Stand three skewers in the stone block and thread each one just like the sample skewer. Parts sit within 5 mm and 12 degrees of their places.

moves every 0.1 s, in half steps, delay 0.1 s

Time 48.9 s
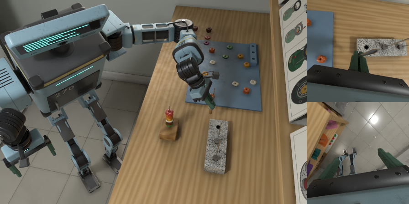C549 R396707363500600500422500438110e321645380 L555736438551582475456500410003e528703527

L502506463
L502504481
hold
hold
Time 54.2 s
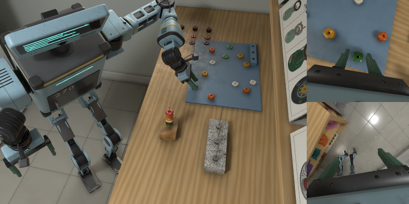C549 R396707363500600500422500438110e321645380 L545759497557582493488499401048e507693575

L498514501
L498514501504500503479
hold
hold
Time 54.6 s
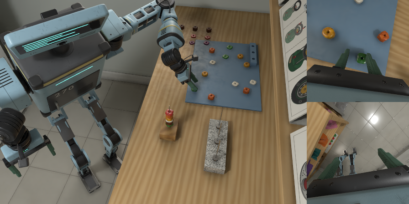C549 R395707363500600500422500438110e321645380 L544759496558581492488499401033e507693574

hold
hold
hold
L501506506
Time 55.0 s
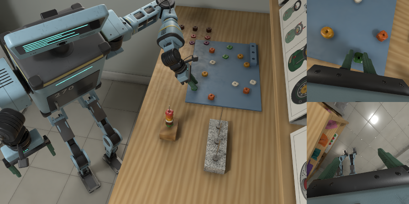C549 R395707363500600500422500438110e321645380 L544759496558581492488499401027e507693575

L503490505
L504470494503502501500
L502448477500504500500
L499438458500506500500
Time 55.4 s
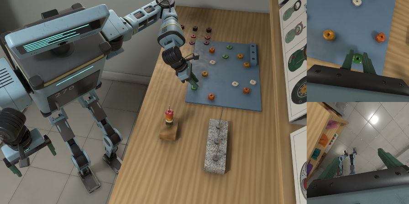C549 R396707363500600500422500438110e321645380 L545753494557582492487500401027e508693574

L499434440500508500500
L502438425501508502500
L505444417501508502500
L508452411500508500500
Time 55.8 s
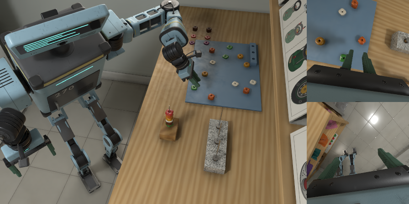C549 R396707363500600500422500438110e321645380 L545739479556582489481500402027e517697562

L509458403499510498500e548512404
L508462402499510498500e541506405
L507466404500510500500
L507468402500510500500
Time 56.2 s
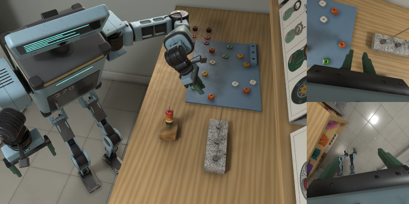C549 R396707363500600500422500438110e321645380 L546731457555582485473500404027e526699541

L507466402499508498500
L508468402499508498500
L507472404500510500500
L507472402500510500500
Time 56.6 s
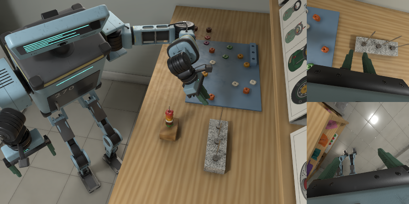C549 R396707363500600500422500438110e321645380 L548724438554582482468500405027e529699525

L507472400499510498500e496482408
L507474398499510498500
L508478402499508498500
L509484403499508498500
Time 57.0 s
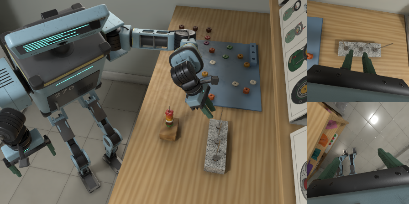C549 R396707363500600500422500438110e321645380 L549718416553582478461500408027e528696505

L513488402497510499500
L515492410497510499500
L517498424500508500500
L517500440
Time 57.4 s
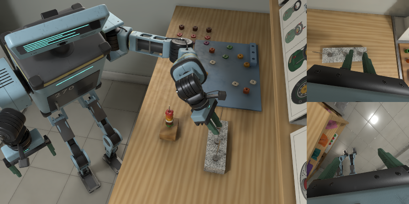C549 R396707363500600500422500438110e321645380 L552716394550582475455500411027e521693482

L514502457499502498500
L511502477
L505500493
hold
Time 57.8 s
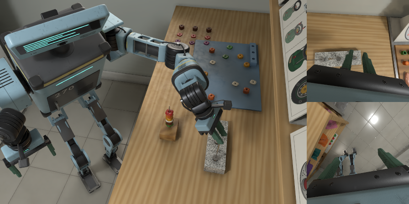C549 R396707363500600500422500438110e321645380 L554716388551582474454500411027e518692476

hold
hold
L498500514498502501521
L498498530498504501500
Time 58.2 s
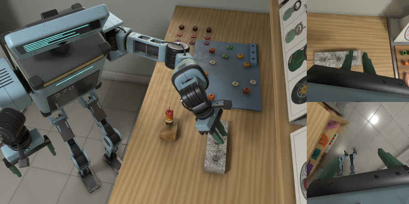C549 R396707363500600500422500438110e321645380 L554716389551582473453500412029e519693478

L494498550500504500500
L491504567500506500500
L490510586500508500500
L488514600501510502500
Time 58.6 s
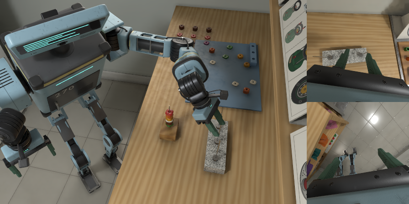C549 R396707363500600500422500438110e321645380 L552717403550582470449500414048e525695493

L488518605501510502500
L490520604501508502500e515510609
L490522604501508502500e507506615
L489526602500510500500e498506615
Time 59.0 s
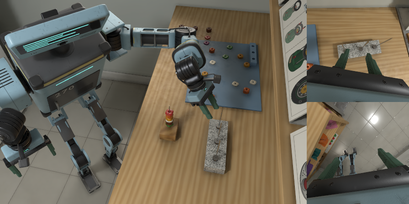C549 R396707363500600500422500438110e321645380 L550721426547582467444499417048e529698518

L490528599500510500500
L491526597501510502500
L489528598503510501500
L487532598503508501500
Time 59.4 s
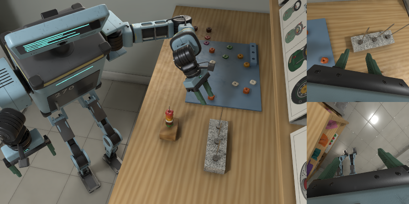C549 R396707363500600500422500438110e321645380 L548727448545582464437500422048e525699543

L485534599501508502500
L486536601500510500500
L489540602500510500500
L490540599501510502500
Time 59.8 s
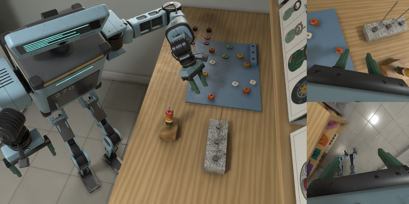C549 R396707363500600500422500438110e321645380 L545735470543582461432500426048e513695568

L493544598501510502500e419472588
L496548589500508500500
L496548576498506501500
L496548558501506502500
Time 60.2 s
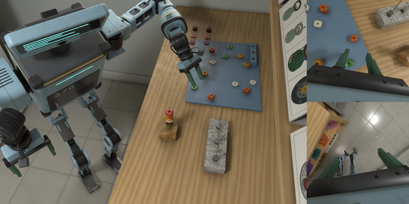C549 R396707363500600500422500438110e321645380 L544745489540582458428500431048e496689584

L497540533500504500500
L497530513500502500500
L497516504
hold
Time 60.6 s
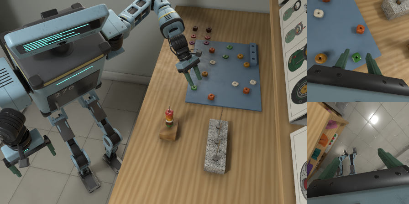C549 R396707363500600500422500438110e321645380 L543751494539582457426500433048e493687587

hold
L499520498500510500500
L496538497500516500500
L497540499500512500500
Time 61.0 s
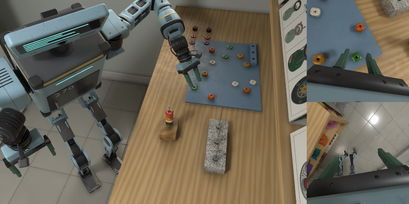C549 R396707363500600500422500438110e321645380 L543756494536582455422500437048e494687586

L497532499
L499522498
L499512498
hold
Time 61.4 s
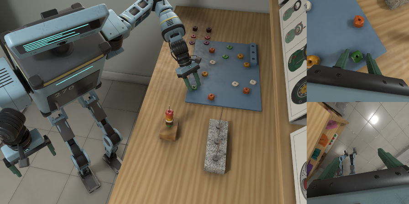C549 R396707363500600500422500438110e321645380 L542761493535582454421500439048e495688585

L500502500
L500502500500500500479
hold
hold
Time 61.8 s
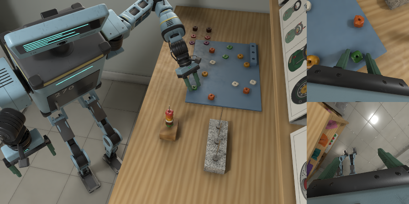C549 R396707363500600500422500438110e321645380 L542761493535582454421500439034e495688585

hold
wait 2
L501486497
L500466491501498502500
L502444477500496500500
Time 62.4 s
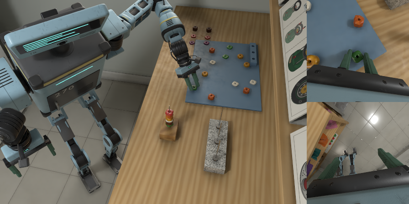C549 R396707363500600500422500438110e321645380 L542759493535582455421500439033e495687585

L502432461500492500500e520514486
L503430440500490500500e542524468
L503432422500490500500e561528449
L504440411500490500500
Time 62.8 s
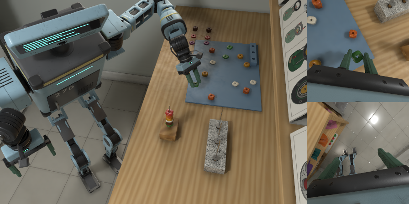C549 R396707363500600500422500438110e321644380 L543744483538582457425500434033e503692579

L507450407500488500500
L507454402500488500500
L507456400500488500500
L509458399499488498500
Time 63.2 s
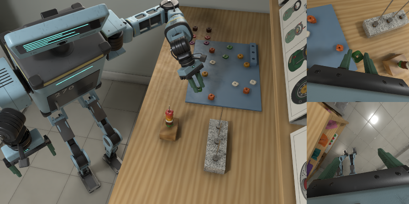C549 R396707363500600500422500438110e321645380 L544733462541582460431499428033e519697557

L508462397499488498500
L507464398500488500500
L507466398500488500500
L508472397499488498500e517492379
